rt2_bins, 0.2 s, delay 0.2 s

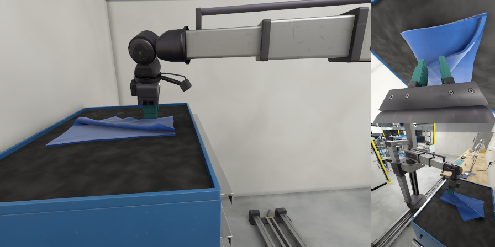R 718 -231 1016, 4 -36 -93, 5 93 -36, 28. Base. Camera 651 382 1156, -5 -96 -29, -100 6 -4

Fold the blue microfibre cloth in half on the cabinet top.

0 158 96 125 147 116 112 179 128 128 128
